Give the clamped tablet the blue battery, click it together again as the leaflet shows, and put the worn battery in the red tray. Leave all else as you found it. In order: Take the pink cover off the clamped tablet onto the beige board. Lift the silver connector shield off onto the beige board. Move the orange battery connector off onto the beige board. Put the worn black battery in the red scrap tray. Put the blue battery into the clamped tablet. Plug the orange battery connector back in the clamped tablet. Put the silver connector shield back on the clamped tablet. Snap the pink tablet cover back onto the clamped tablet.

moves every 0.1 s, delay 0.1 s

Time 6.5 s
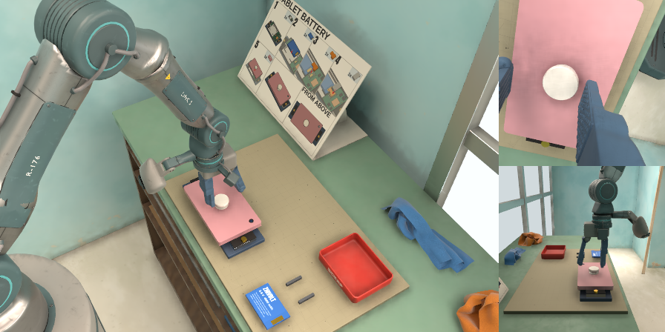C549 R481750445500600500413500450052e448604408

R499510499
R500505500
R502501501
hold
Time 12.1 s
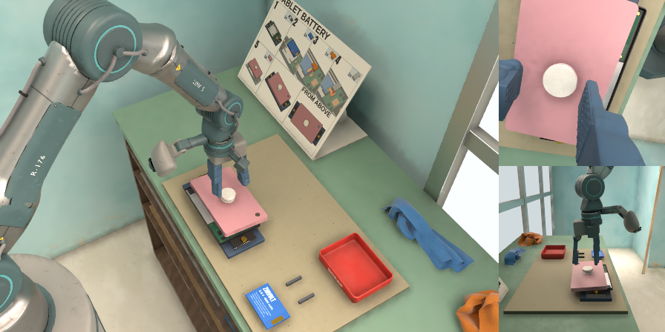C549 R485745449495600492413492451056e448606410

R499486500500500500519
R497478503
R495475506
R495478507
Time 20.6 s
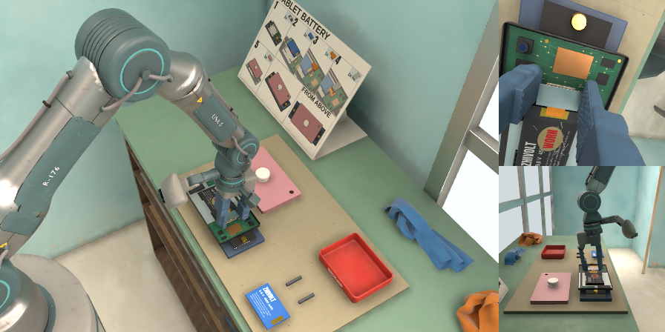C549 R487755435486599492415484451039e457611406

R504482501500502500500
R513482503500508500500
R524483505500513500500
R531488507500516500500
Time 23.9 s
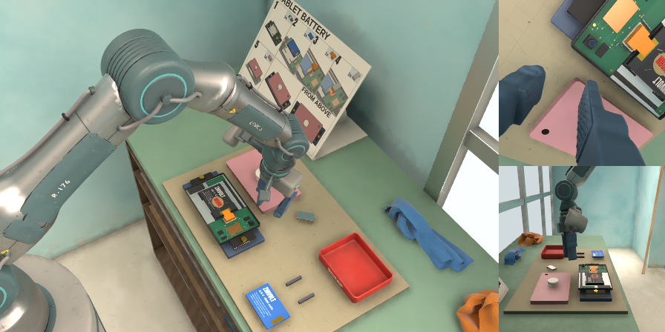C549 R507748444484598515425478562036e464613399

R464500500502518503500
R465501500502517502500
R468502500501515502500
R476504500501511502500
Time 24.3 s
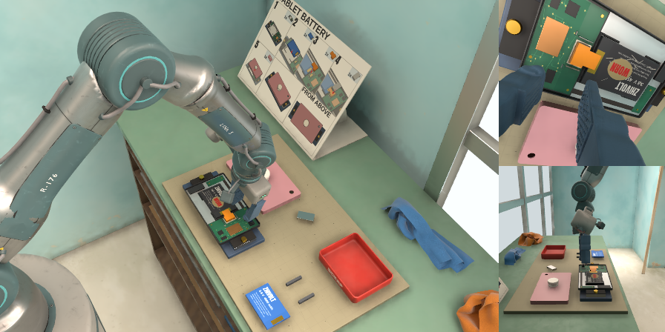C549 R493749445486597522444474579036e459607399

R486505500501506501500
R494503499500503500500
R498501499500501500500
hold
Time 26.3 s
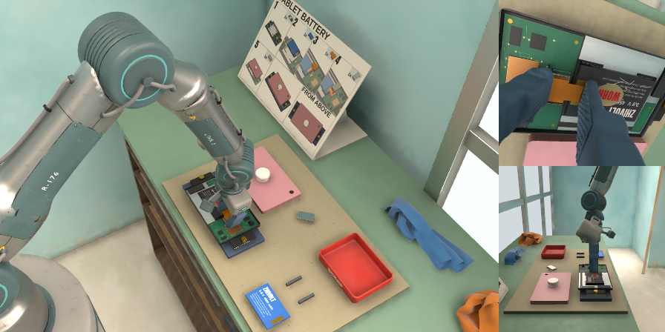C549 R488756444486596523451473583029e460610401

R498501500500500500495
hold
R498501500
hold
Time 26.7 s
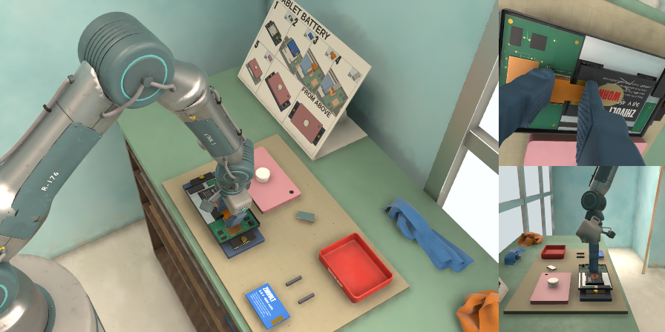C549 R488756444487596523451473583027e460610401

R498501500500500501496
hold
hold
R498496500501500500500
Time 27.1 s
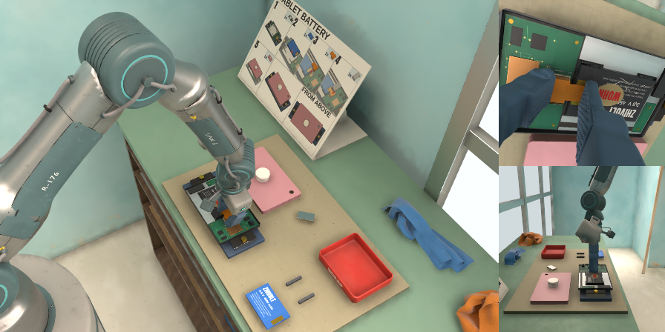C549 R488756444486596523452473583027e460610401

R499491500
R502486498500498500500
R507484495500494500500
R516486491500489500500
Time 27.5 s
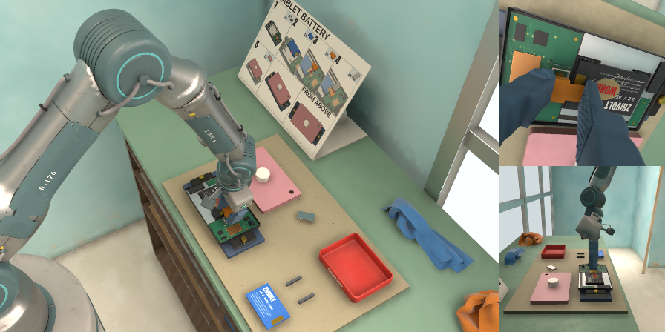C549 R489751444485596523448473581027e459607399

R524489488500485500500
R529493485500482500500
R530497484500481500500
R531499484499481500500
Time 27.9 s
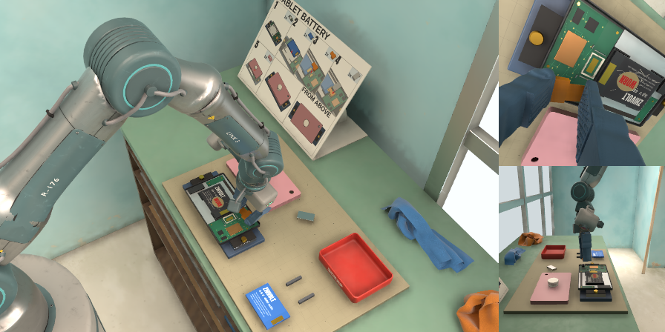C549 R501748438480596519430472566027e465610395

R531499484499481500500
R530499484500481499500
R530501484500481499500
R530508484500481499500
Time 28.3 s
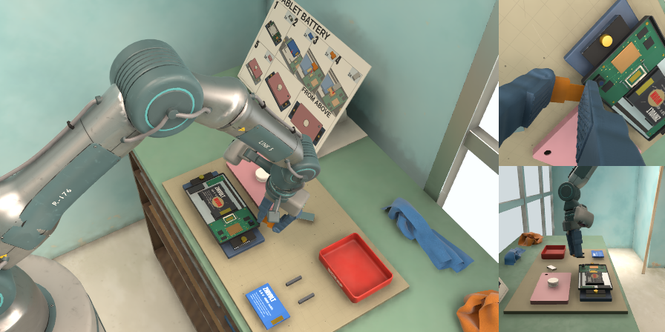C549 R515749431476596513414472543027e472617392

R528517485499482500500
R520525489499487500500
R511528494500493499500
R503522497500497499500
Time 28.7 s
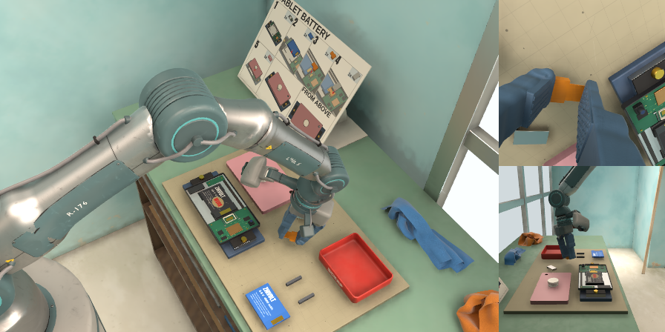C549 R524759426473596507407472525027e480630392

R500513499500499499515
R499505500500500499505
hold
hold
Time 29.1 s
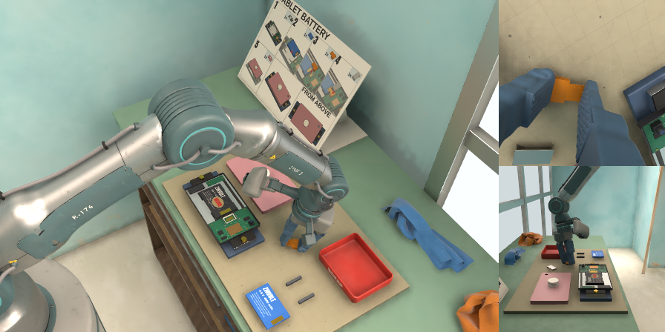C549 R524762426474596507407473525031e481632393

hold
hold
R498492500
R498482500
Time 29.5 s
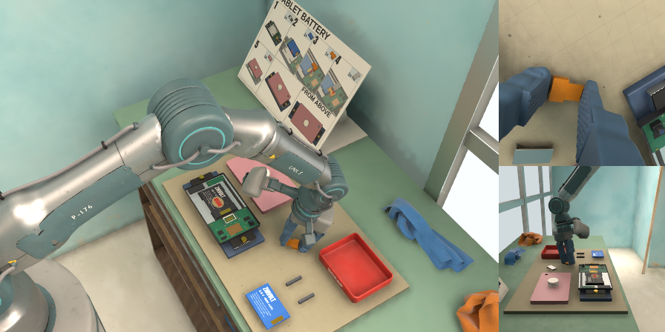C549 R524762426474596507407473525032e480632392

R496467501500499500500
R492458503500497499532
R482462508500492498500
R470473512500487498500
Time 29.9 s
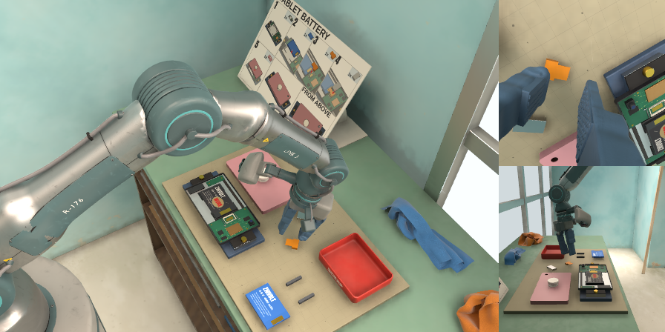C549 R521747428475597506405474519034e474620392

R463486515500483498500
R461494517500482497500
R460499517500482497500
R460499517501482497500
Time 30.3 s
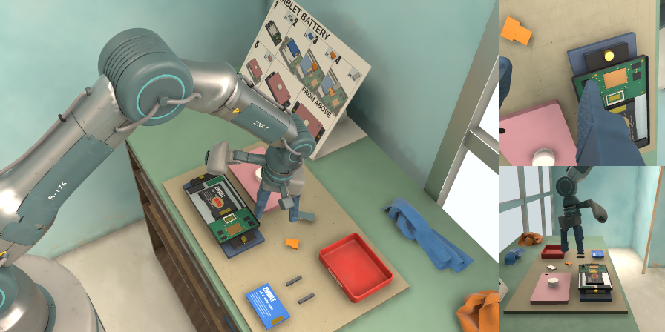C549 R505744435479598500402479495064e464612398

R460499518501482498500
R460499518500482498500
R460498518500482497500
R460499517501482497500
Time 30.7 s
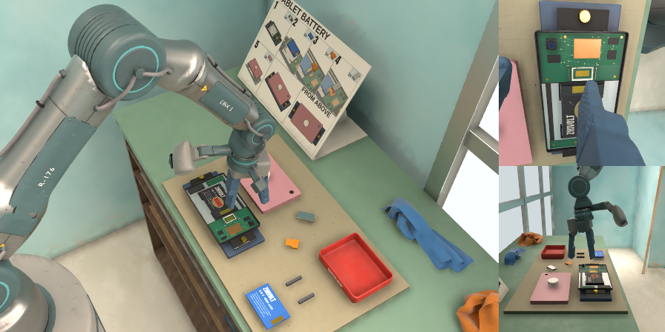C549 R489744442484599495407483469064e454607405

R464506515501484497500
R469514513500486498500
R481518508500491499500
R492516503
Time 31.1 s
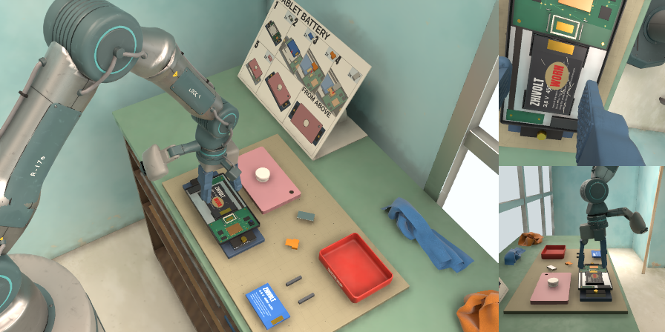C549 R476749448489599493414487450064e448607411

R499509499
hold
hold
hold
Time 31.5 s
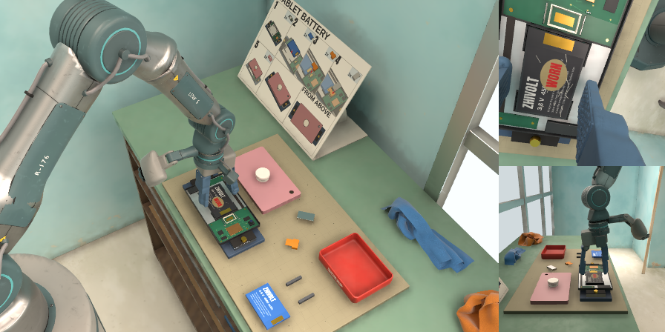C549 R476752448488599493414487450064e449609412

R500504500
R501510500
R501513500
R500511500
R500506500
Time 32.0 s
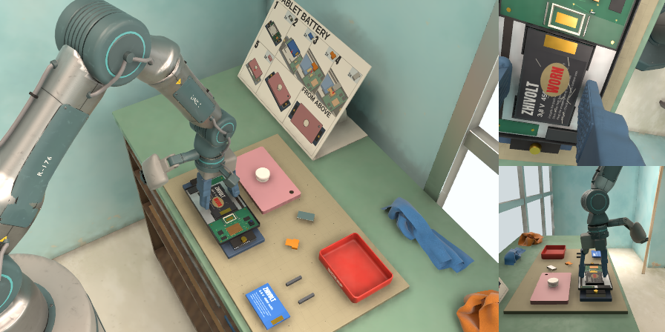C549 R477756448488599493414486450064e450612414

R501501500
hold
hold
R500500500499500501485
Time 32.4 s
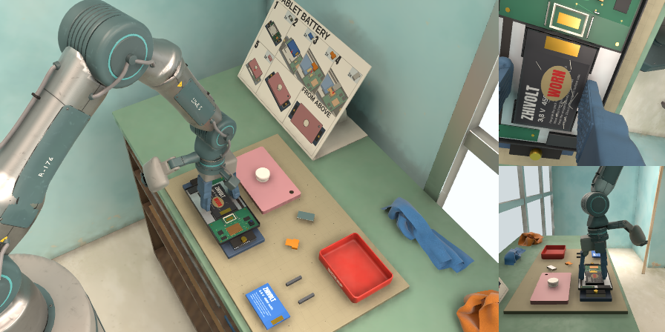C549 R477757449489599494414487450063e450612414

hold
hold
hold
R500501500500500501500
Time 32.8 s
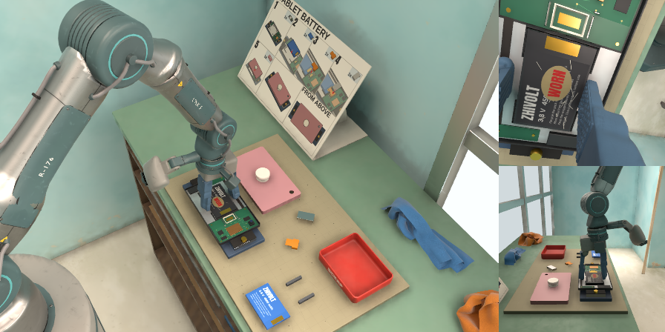C549 R477757449489599493414487450056e450613415

hold
hold
hold
R499497500
R500492499
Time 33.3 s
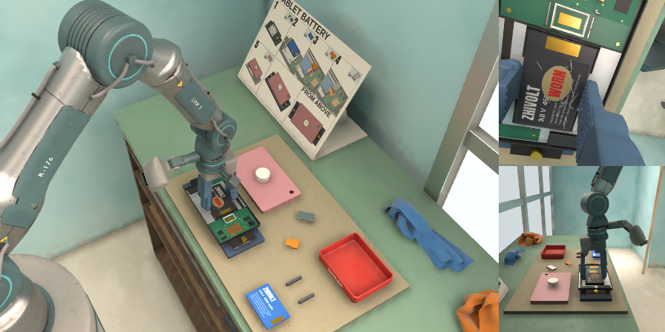C549 R477757449489599493414487450056e450612414

R502484498500502500500
R506479496500504499500
R515478492500509500500
R526480488500514500500
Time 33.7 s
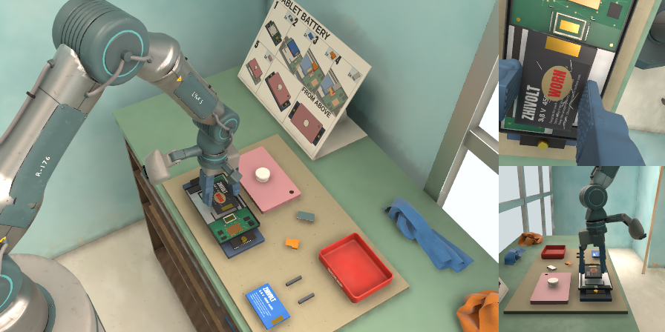C549 R480750447488599494411487456056e450608410

R532485485500517500500
R534490485500519500500
R534494485500519500500
R534496485500519499500
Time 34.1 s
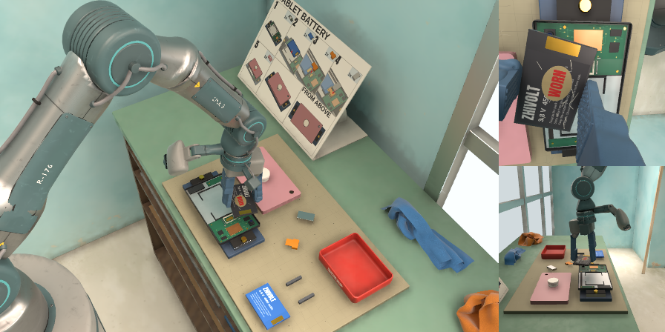C549 R495745441486599497403486482056e457608403

R533498484500519499500
R533498484500519499500
R534498485500518499500
R534498485500518499500
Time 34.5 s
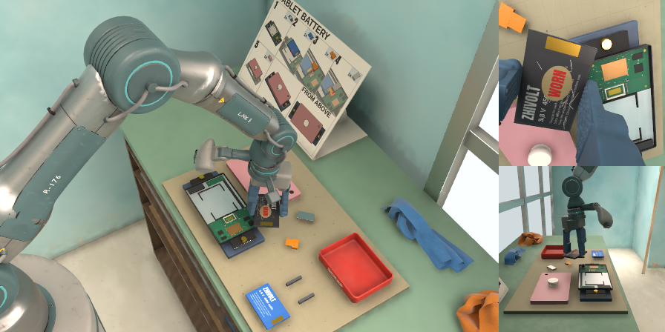C549 R510745435486599501401486509056e464611398

R533499485500519499500
R533499486500519499500
R533499486500519500500
R534499485500519499500
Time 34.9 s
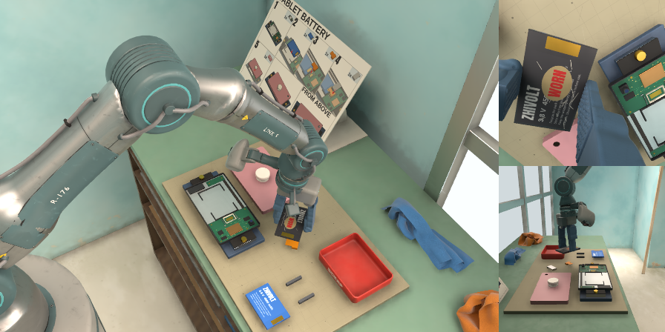C549 R524745429487599505408486537056e471616392

R533499485500519499500
R533498486500519499500
R534499486500518499500
R535500485500518499500
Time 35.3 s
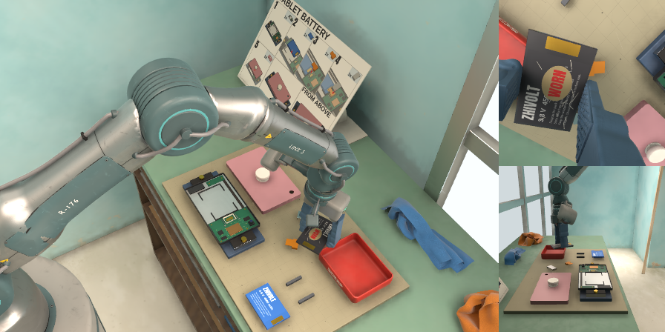C549 R539745422489599508422486561056e477622387

R534502485500519499500
R534504485500519499500
R532510485500518499500
R529515487500516499500
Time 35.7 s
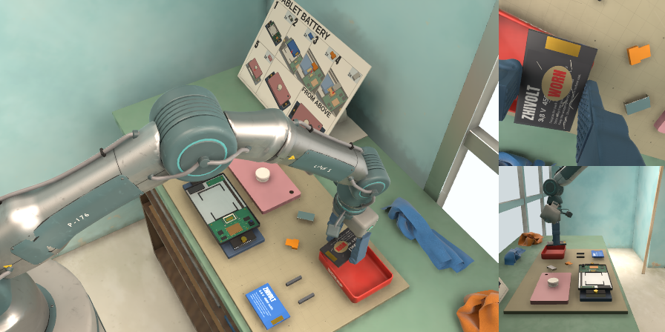C549 R554748416491599511441486580056e484631383

R518517491500511499500
R508515496500505499500
R501508499
hold
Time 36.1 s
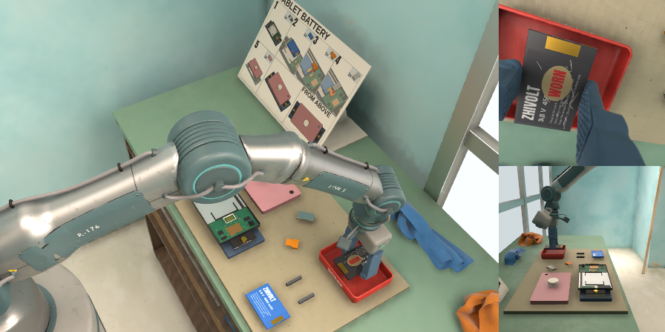C549 R560755414493599512450486586056e488639381

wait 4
R498498500
hold
hold
hold
R497504499
R496509499500501500500
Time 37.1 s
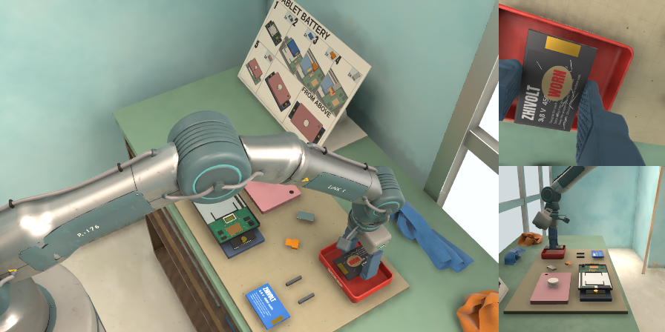C549 R560755414493599512450486585056e488639382

R497513500
R499513500
R499511500
R498507500500500499514
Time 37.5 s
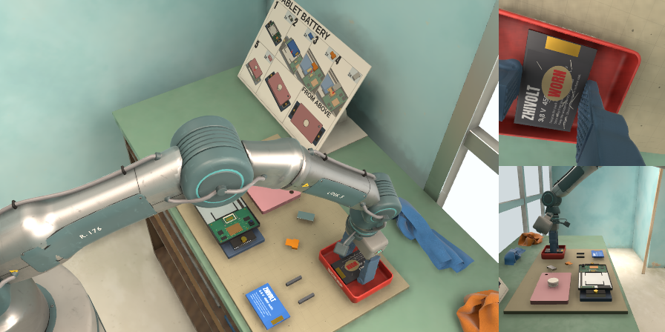C549 R559761414493599512451486586056e489643382

R498502500500500499508
hold
hold
hold
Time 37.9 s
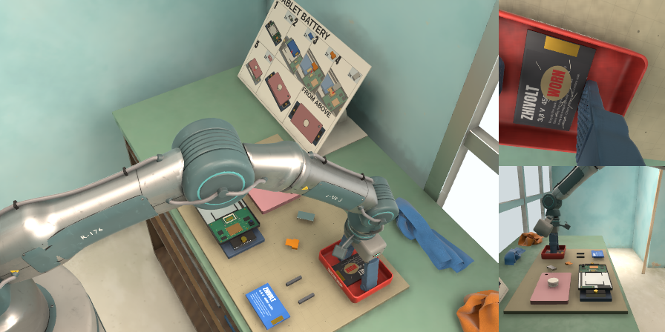C549 R559762414493599512450487586065e489643382

hold
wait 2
R499490499
R497481498500498500500
R490474494500493500500
